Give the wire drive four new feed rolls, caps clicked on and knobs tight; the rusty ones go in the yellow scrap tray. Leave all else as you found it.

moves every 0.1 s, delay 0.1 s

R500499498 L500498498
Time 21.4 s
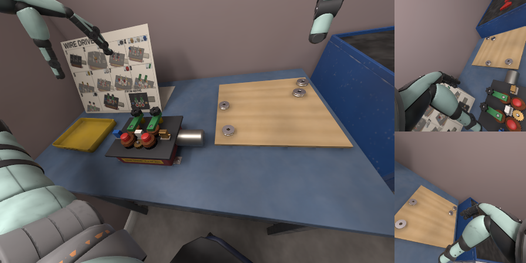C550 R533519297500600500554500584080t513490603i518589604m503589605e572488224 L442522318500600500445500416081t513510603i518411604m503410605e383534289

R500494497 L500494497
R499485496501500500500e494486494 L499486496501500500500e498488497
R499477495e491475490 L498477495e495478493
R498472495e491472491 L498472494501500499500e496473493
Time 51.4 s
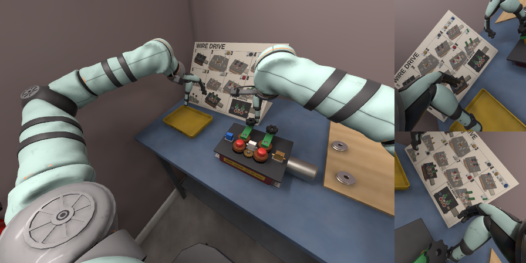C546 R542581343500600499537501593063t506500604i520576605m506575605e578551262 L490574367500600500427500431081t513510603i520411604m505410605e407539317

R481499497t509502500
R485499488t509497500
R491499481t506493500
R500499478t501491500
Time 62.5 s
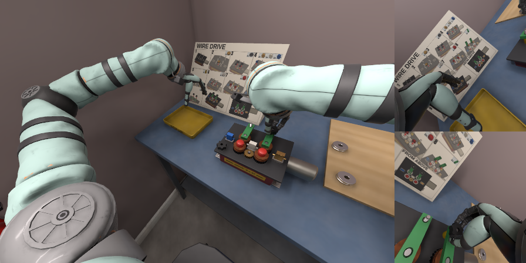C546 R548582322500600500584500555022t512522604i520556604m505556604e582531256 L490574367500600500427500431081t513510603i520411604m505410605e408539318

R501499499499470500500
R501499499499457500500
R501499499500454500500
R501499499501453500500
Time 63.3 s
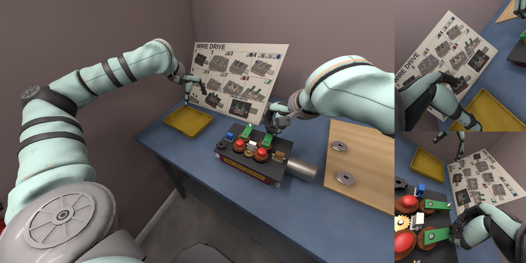C546 R548582322501600499481501598021t513522604i520556604m505556604e601553247 L490574367500600500427500431081t513510603i520411604m505410605e407539318

R500498499501483501500
R500498499500495500500
hold
hold
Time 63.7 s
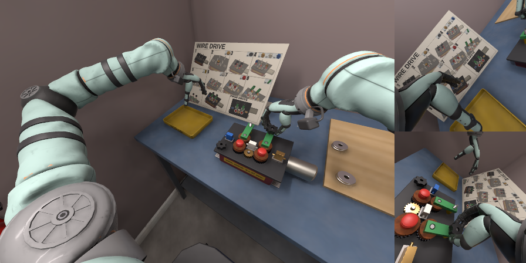C546 R548582322501600500457501590021t513522604i520556604m505556604e602559246 L490574367500600500427500431081t513510603i520411604m505410605e407539318

Rt501514496i499493499m500494498
Rt500501500i500500501m500499500
Rt500499500i500501500m500501500
R500499499t500499500i500501500m500502500
Rt500499500i500502500m500502500
Rt500498500i500503500m500503500
Rt499491500i500509500m500509501
Rt499485499i500515500m500514500
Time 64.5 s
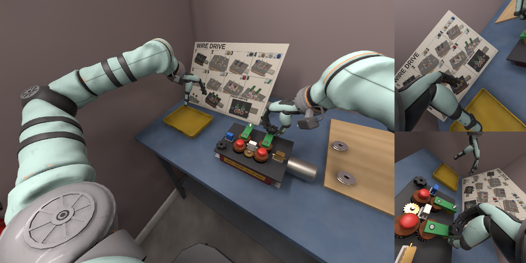C546 R548582322501600500457500590028t514519604i520559605m505559605e602559246 L490574367500600500427500431081t513510603i520411604m505410605e407539318

Rt499485500i500515500m500514500
Rt500491500i500509500
Rm500505500
hold
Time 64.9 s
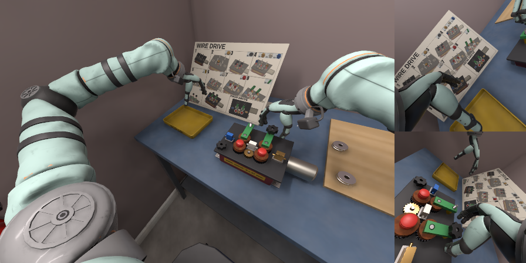C546 R548582322501600500457501590058t512504604i520575605m505574605e602559246 L490574366500600500427500431081t513510603i520411604m505410605e407539317

R500499498500512500500
R500499498500534500500
R500498498500549500500
R499497499501553500500
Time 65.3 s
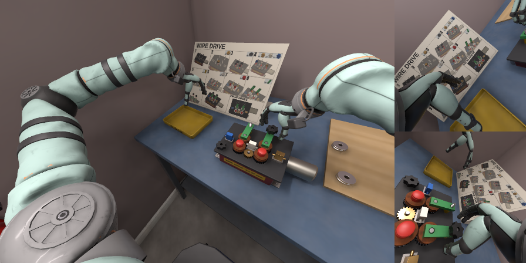C546 R548582322500600499480501598060t513503604i520575605m505576605e601555246 L490574366500600500427500431081t513510603i520411604m505410605e407539317

R501497502501541499500
R505498507501519499500
R510499510500505500500
R517499510
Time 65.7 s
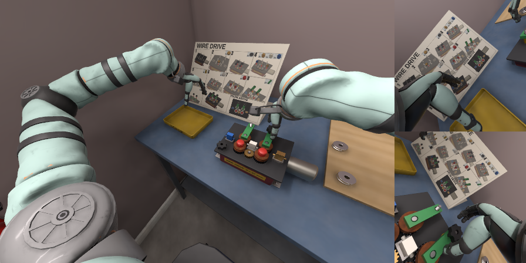C546 R549582324500600500537500593060t513503604i520575605m505576605e596544251 L490574367500600500427500431081t513510603i520411604m505410605e408539317

R517498511
R512498514
R504498516t501506500
R495498516t503507501
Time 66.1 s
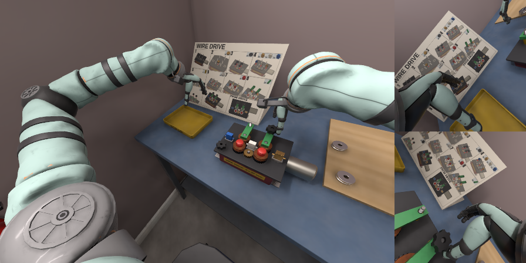C545 R555582330500600499537501593064t510498604i520575605m505576605e595546252 L490574367500600500427500431081t513510603i520411604m505410605e407539318

R487498511t505506501
R481498502t508504501
R481498493t510501501
R486499485t510495500
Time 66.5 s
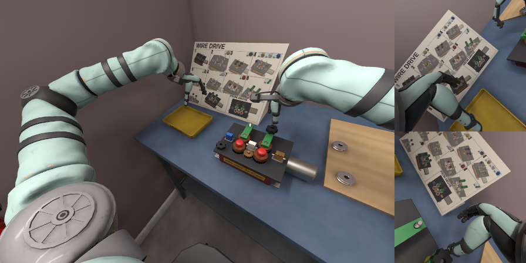C546 R551582334500600499537501593053t507510604i520575605m505576605e590546255 L490574366500600500427500431081t513510603i520411604m505410605e407539317

R495499481t507490500e507504495
R505499480t501487500
R512499485t496488500
R517499494t494491499
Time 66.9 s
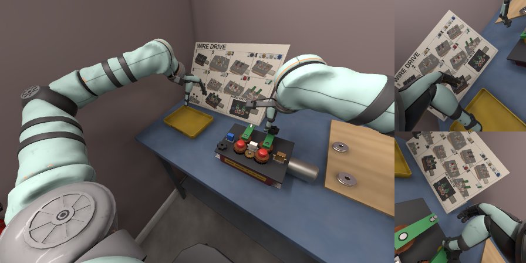C546 R550582328500600500537500593055t522507605i520575605m505576605e593546253 L491574366501600500427500431081t513510603i520411604m505410605e408539317

R517498504t493496499
R513499512t491502500
R506499516t491508501
R496498517t497511501
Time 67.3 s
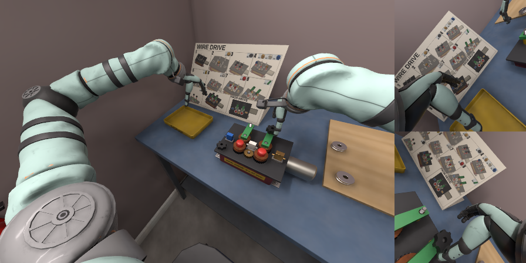C545 R555582330500600500537500593071t513492603i520575605m505576605e595548252 L491574367500600500427500431081t513510603i520411604m505410605e408539319

R487498512t502510501
R481498503t505508501
R481498493t511505501
R485499485t514498501
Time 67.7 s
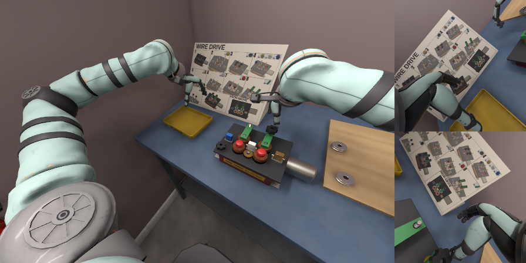C546 R552582335500600499537501593055t502508603i520575605m505576605e590547255 L490575367500600500427500431081t513510603i520411604m505410605e407539317

R493500480t512490501
R503500479t508484501
R512500484t500481500
R518499493t495484499
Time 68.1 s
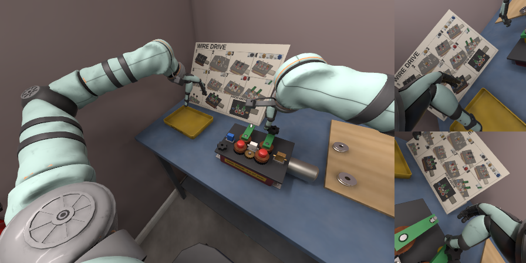C546 R549582328500600499537500593051t522512604i520575605m505576605e593546253 L490575366501600500427500431081t513510603i520411604m505410605e408539317

R518499503t494490499
R513499512t493497500
R506499516t491504501
R496499517t494510502
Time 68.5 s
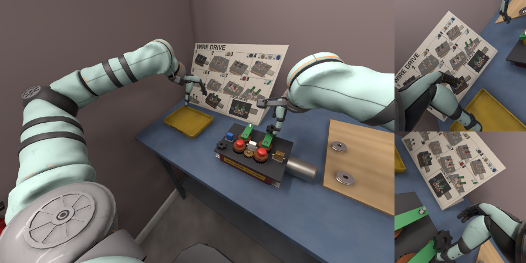C545 R555582330500600499537500593074t517489602i520575605m505576605e595547252 L491574367500600500427500431081t513510603i520411604m505410605e408539319

R487499513t500512502
R481499504t506511501
R481498494t512510502
R484498486t519506502
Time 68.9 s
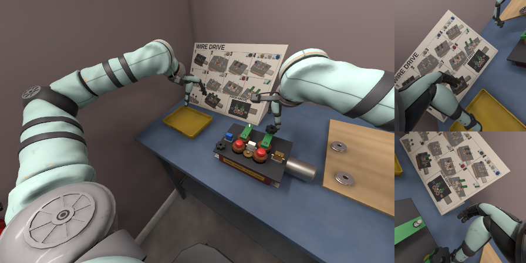C546 R552582334500600499537501593062t497501602i520575605m505576605e590547255 L490575367500600500427500431081t513510603i520411604m505410605e407539318

R489498481t520499503
R495499479t522490503
R495499477t522480503
R490500477t523473503
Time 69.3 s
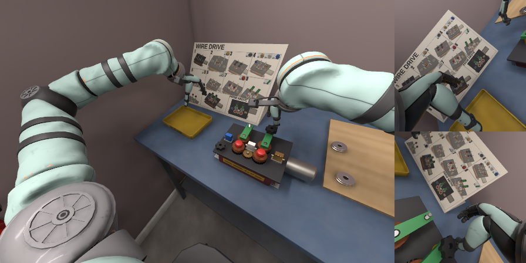C546 R550581328501600500536500593037t502526601i520575605m505576605e592545252 L490575366500600500427500431081t513510603i520411604m505410605e406539317

R488500482t526471501
Rt513487499
R500500499t495499500
Rt488505501
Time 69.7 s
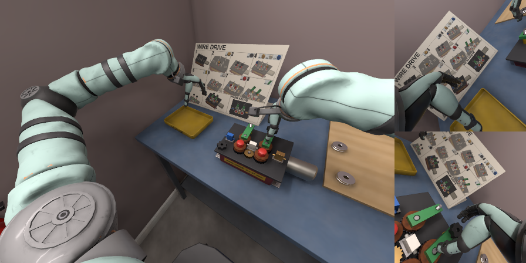C545 R548582323501600500537500593066t525497603i520575605m505576605e596545251 L490574367501600500427500431081t513510603i520411604m505410605e408539318

Rt489506501
hold
hold
hold
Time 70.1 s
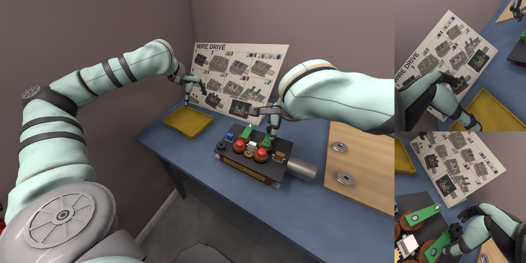C546 R548582322500600499537500593061t514502605i520575605m505576605e595545251 L490574367500600500427500431081t513510603i520411604m505410605e407539318

hold
hold
hold
hold
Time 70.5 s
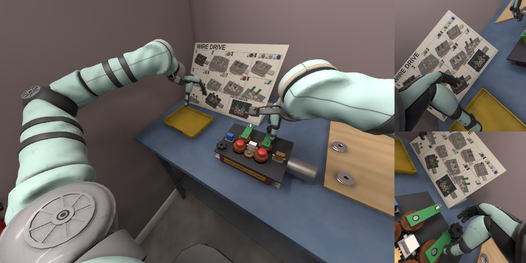C546 R548582323500600499537500593060t513503605i520575605m505576605e595545251 L490574367500600500427500431081t513510603i520411604m505410605e407539318

hold
R503498504
R507498510
R513498511501500500500
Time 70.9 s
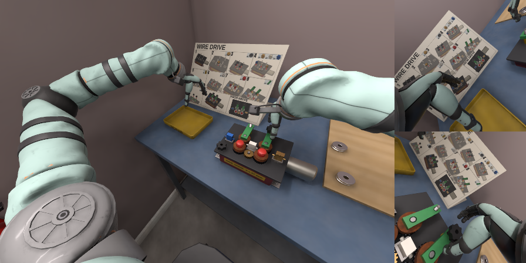C545 R549582324500600499537500593060t513503605i520575605m505576605e595545251 L490574367500600500427500431081t513510603i520411604m505410605e407539318

R517498511
R515498512
R510499515t499507500
R500499517t502509501
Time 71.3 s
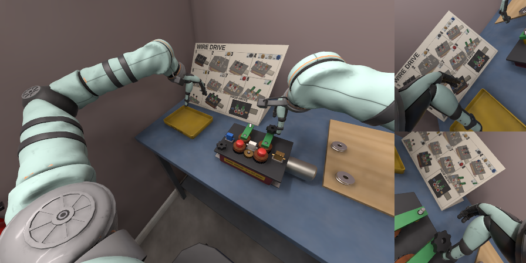C545 R555582330500600500537500593066t510497604i520575605m505576605e595547252 L490574367500600500427500431081t513510603i520411604m505410605e407539318

R491499515t504508501
R484498506t506506501
R481498497t507503500
R484497488t507498500
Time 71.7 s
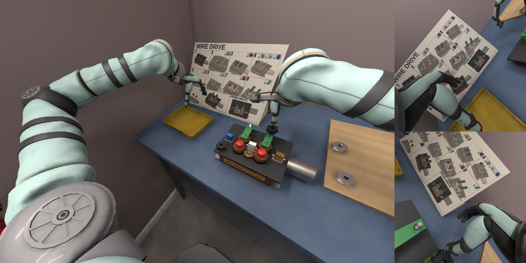C546 R551582335500600500537500593053t510510604i520575605m505576605e590547254 L490575367500600500427500431081t513510603i520411604m505410605e407539317

R491498482t505494500
R501499481t502490500
R509499483t497489500
R515499489t493490500
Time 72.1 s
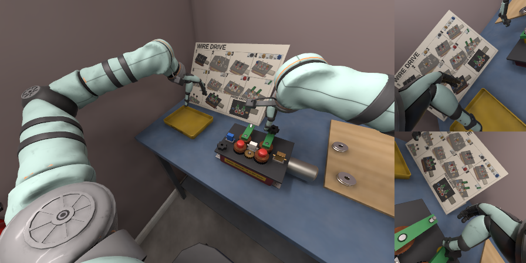C546 R549581329500600501537499593055t521508604i520575605m505576605e592546253 L491574366500600500427500431081t513510603i520411604m505410605e408539317

R518499498t492493500
R516499507t491499500
R511499514t489505500
R501499517t493510501
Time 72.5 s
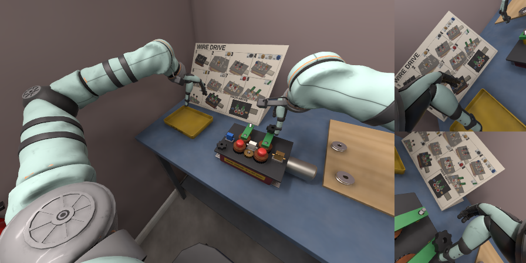C545 R555581330500600500537500593070t512493603i520575605m505576605e596547252 L491574367500600500427500431081t513510603i520411604m505410605e408539319

R491499516500500500500t499510501
R484498507t504509501
R481498497t508507501
R484498488t510501501
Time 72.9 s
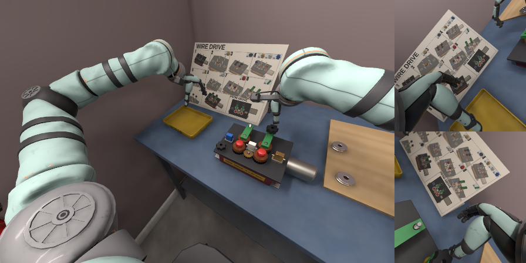C546 R552581335500600500537500593054t504509604i520575605m505576605e590547254 L490575367500600500427500431081t513510603i520411604m505410605e407539317

R490499482t510494501
R499500480t508486500
R508500481t502482500
R516499489t496485499
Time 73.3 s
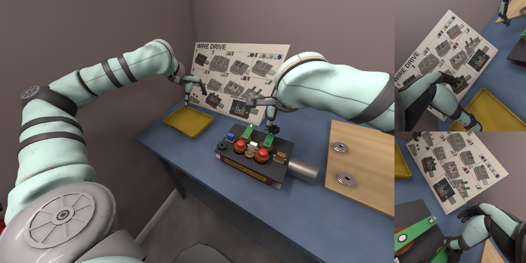C546 R549581329500600500537500593054t520509604i520575605m505576605e593546253 L491574366501600500427500431081t513510603i520411604m505410605e408539317

R519499499t493492499
R515500508t493498500
R508500515t495502500
R498499516t499504500
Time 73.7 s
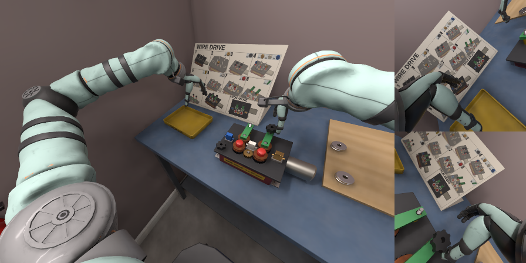C545 R555581330500600500537500593067t511496603i520575605m505576605e595547252 L490574367500600500427500431081t513510603i520411604m505410605e407539318

R490498512t502505500
R484498505t505504501
R481498497t508501501
R484498488t507496501
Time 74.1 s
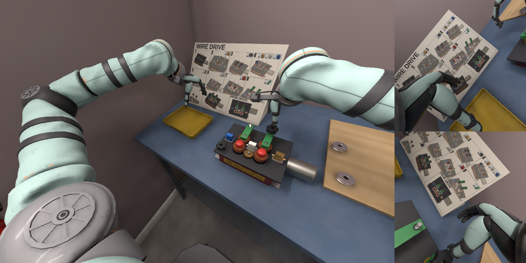C546 R552581335500600499537500593056t507506604i520575605m505576605e590547255 L490575367500600500427500431081t513510603i520411604m505410605e407539317

R491499481t505493500
R501498478t500492500
R507499478t498494500
R504499480t496497500
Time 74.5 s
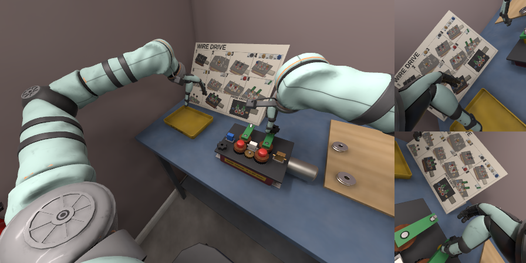C546 R549581328500600501537499593062t517501604i520575605m505576605e593546253 L491574367500600500427500431081t513510603i520411604m505410605e408539318

R497499483t497501500
R495498490t497503500
hold
Rt499502500
